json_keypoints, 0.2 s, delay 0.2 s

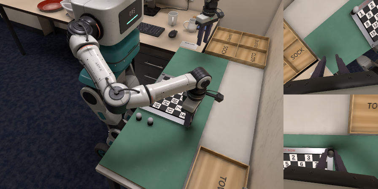R 522 -183 53, 0 1 -100, -14 -99 -1, 26. L 424 326 147, 0 0 -100, -49 -87 0, 40. Base. Camera 586 -760 788, -32 62 -72, 89 45 -1
{"right": {"points": [522.5, -184.3, 173.0, 525.3, -160.4, 53.2, 519.0, -205.7, 52.7]}, "left": {"points": [423.5, 325.8, 267.4, 408.8, 299.7, 147.3, 438.6, 352.2, 147.4]}, "base": [0.0, 0.0, 0.000]}

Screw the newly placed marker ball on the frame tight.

{"right": {"points": [522.2, -184.5, 172.9, 536.8, -168.1, 53.1, 507.3, -198.0, 52.8]}, "left": {"points": [423.6, 325.8, 267.4, 408.9, 299.7, 147.3, 438.7, 352.2, 147.5]}, "base": [-0.1, 0.0, 0.000]}
